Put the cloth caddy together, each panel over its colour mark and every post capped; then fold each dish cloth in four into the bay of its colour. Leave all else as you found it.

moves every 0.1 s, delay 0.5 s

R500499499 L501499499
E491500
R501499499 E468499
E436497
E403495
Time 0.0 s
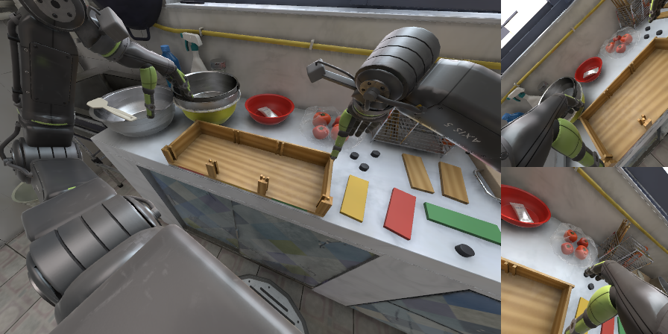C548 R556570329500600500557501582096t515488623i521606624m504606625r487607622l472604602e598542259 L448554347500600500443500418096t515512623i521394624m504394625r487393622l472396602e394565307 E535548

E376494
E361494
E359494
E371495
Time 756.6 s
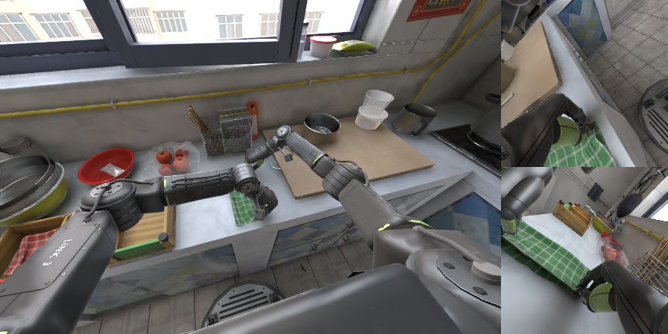C548 R499647367477597494406476477000t518552620i524559626m505540618r490543556l478542551e563594313 L509647317477597493407476471000t512457624i523453624m506448626r490457556l478458551e428582288 E485548

Rt497484504i499499499m501518507r500496507l501497506 Lt503506500i501489501m501494499r500502508l501502508
Rt497482504m502519507r500498507l501498507 Lt503508501i500489501m502494500r500501505
Rt497480505m502519507r500499505 Lt503509501i500491501m501495500
R499499498i500499499r500501503 Lt501505500i500497500m500498500r500500502l500500502
Rt500498501m500501501r500500502l500500501 Lt500501500
Rt500499500i500504500m499501500 Lt500503500i500498500m500497500r500500502
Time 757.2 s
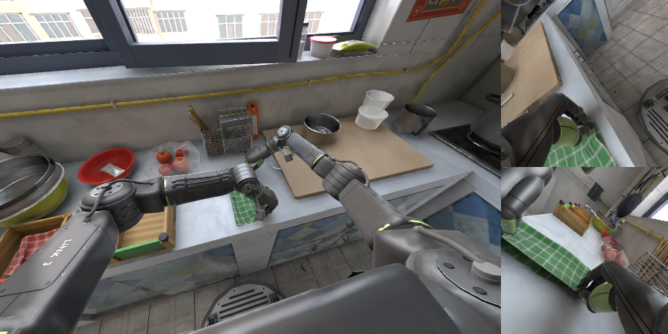C548 R499647367477597494406476477000t517550620i524559626m505545619r490541560l479540554e563594313 L509647317477597493407476471000t513458623i524448625m506445625r490459560l479460555e428582288 E485548

R500498498m499500499 L500498499r500500502
R500497499t500497499i500506500m500503499 L501497500t500505500i500495500m500495500
R501497499
R501496499t500497500i500503500m500503500 L501497499t500503500i500497500m500497500
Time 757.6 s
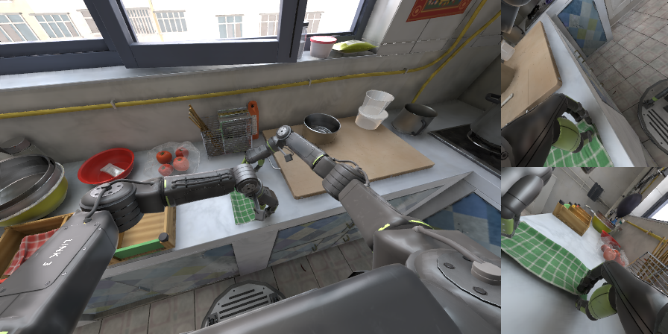C548 R498647367477597494406476477013t515532625i524558625m507562626r490540566l479539559e562594313 L509647317477597493407476471010t515466624i524440625m506441625r490459564l478461560e428582288 E485548

R502496499i500502500 L501497499t500502500
R501494499t500497500i500502500m500502500 L501496499t500502500i500498500m500498500e502495502
R500492499 L500493498t500502500
R499490500t500498500i500502500m500502500 L500490497t500502500i500498500m500498500
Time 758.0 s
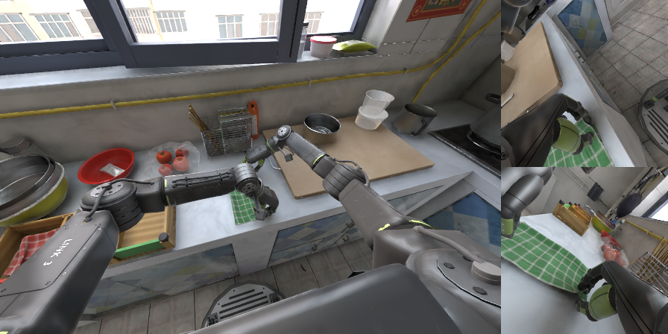C548 R499647368477597494406476477019t515530624i523564625m506564625r490540566l479539559e563594313 L509646317477597493407476471019t515470624i524436625m506436625r490459566l478461560e428582288 E485548

R499487501 L499486497t500502500
R499483501t500498500i500502500m500502500 L499483497t500502500i500498500m500498500
R499480499e505491504 L500481497t500502500
R499480498 L500481498
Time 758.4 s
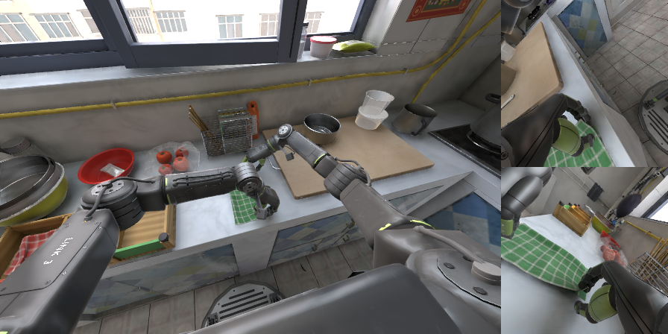C548 R499645368477597494406476477024t515527624i524566625m506566625r490540566l479539559e564593313 L510645317477597493407476471023t515472624i524434625m506434625r490459566l478461560e428581289 E485548

R500487499 L499487499
R499494499
L500498499
hold
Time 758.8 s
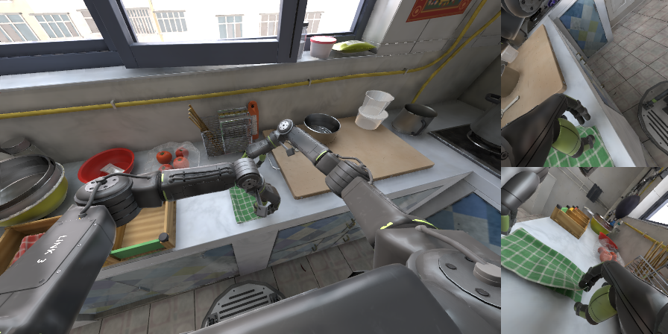C548 R499638368477597494406476477029t514525624i524569625m506568625r490540566l479539559e565591314 L510637316477597494407476471028t515475624i524431625m507432625r490459566l478461560e427577289 E485548

hold
hold
L500500500500499501500
L500502502500497502500i500501500
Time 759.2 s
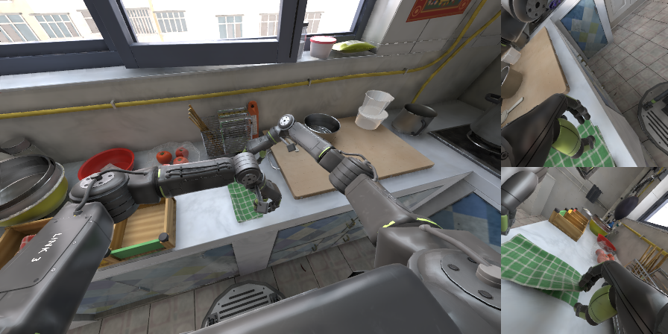C548 R499636369477597494406476477029t514525624i524569625m506569625r490540566l479539559e566590314 L510635316477597493407476471029t515475624i524431625m507431625r490459566l478461560e427576290 E485548

L501504506501495504500t501492499i499504499m500504499r500500499l501500499
L501506509501493505500t500497500i500503500m500503500r500501500l501500500
L501507510501492505500t501490498i499505499m500505499r500500499l500500499e514505501
L501508509502492505500t500502500i500499500m500499500r500500501l500500501e514511499
L500509507502494504500t500502501i500499501m500499501e512510499
L499510505501496503500m500499501
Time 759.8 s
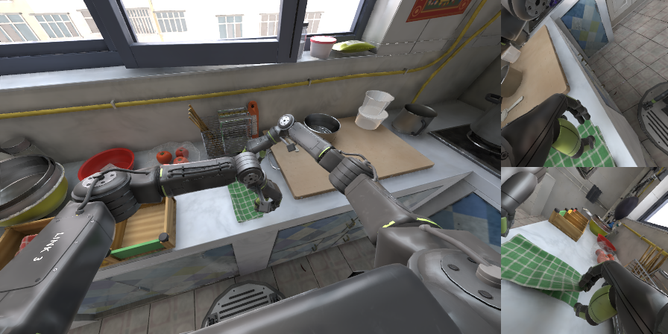C548 R499636369477597494406476477029t514525624i524569625m506569625r490540566l479539559e566590314 L510636317475596493409474468028t515475624i524432625m507431625r490459566l478461560e429576290 E485548

L499510503
L500510501i500501500l500500499
L499508500
L499506500e502510497
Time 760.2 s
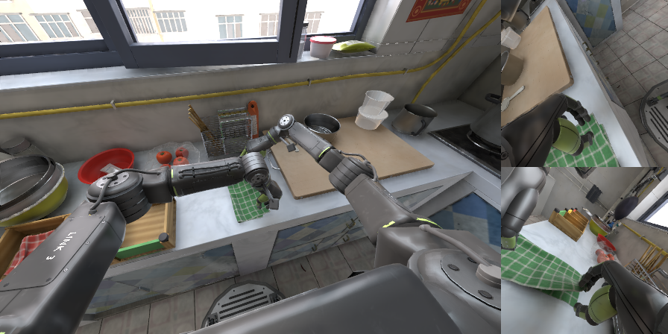C548 R499636368477597494406476477029t514525624i524569625m506569625r490540566l479539559e566590314 L511640322468594491415468458019t516469623i523435625m507435625r490460566l479461560e435579290 E485548

L499505500e502513496
L499505499e502511496
L500503499
L500502499
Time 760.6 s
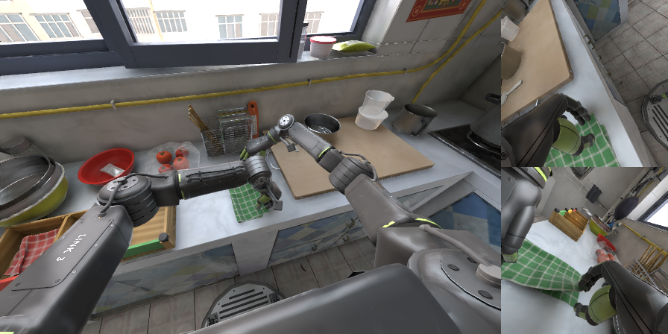C548 R499636368477597494406476477029t514525624i524569625m506569625r490540566l479539559e566590314 L511645323467594490417466456022t515472625i523434626m507434626r490460566l478461560e436581290 E485548

L499501499
Li501498500
hold
Li501497500
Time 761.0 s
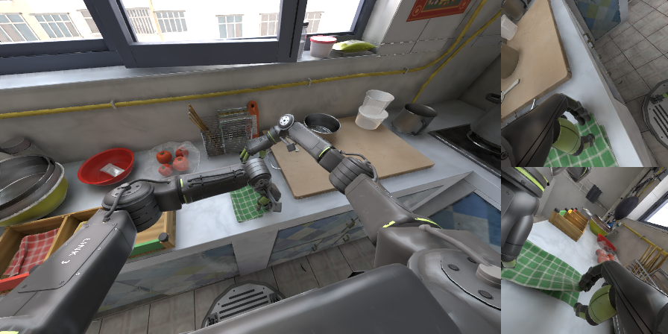C548 R499635369477597494406476477029t514525624i524569625m506569625r490540566l479539559e566590314 L510647324467594491417466456022t515472625i523435626m506434626r490460566l478461559e437585288 E485548

hold
R500499499500500499500
R500500500501500497500 L498500497500501500500i500497501
R500503501501500495500 L496500496499502500500
R500505502502500493500 L495500496499503500500i500497501
R500506502502500492500 L495500496499503500500i501497501
R500506502502500492500 L495500496499503500500
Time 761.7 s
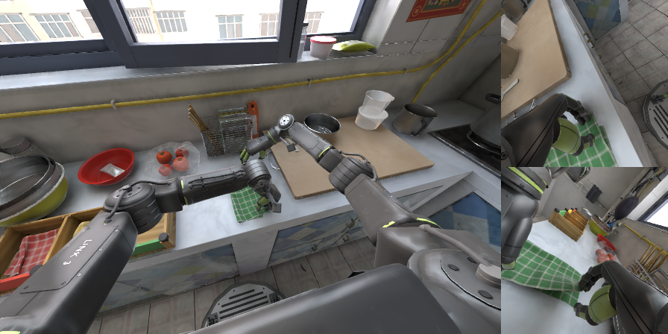C548 R499636369477597494406476477029t514525624i524569625m506569625r490540566l479539559e566590314 L511647324467594491417466456022t515472625i524435625m507434626r490460566l478461559e437585288 E485548

R501506502503500492500 L495500496499503500500
R501507502503500491500 L495500496499503500500
R501507502502500492500 L495500495498503500500
R501506503502500493500 L494500495498503500500
